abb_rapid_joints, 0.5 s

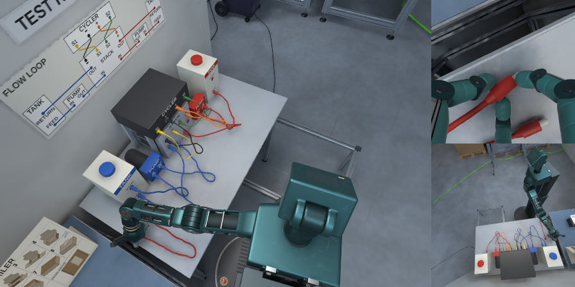R joints -94 59 34 35 -94 69, -18 595 838, 2 22 -98, 92 37 11, 28, tips 0 -20 152, 22 13 153, -19 11 152. Torso joints 606. Base. Camera -133 109 2055, 47 19 -86, 27 -96 -6
MoveAbsJ [-93.8,58.5,34.4,35.3,-94.4,69.4], vmax, fine, tool0;
g_MoveTo 27.9;
Set_thumb [0.0,-19.8,152.4];
Set_index [21.7,12.5,152.7];
Set_middle [-19.0,11.0,152.1];
Set_torso [606.0];
Set_base [0.0,0.0,0.0];

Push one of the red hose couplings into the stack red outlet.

MoveAbsJ [-94.1,55.1,41.0,34.8,-95.8,71.0], vmax, fine, tool0;
g_MoveTo 19.3;
Set_thumb [0.0,-14.0,151.5];
Set_index [17.9,10.6,150.8];
Set_middle [-13.8,8.3,152.1];
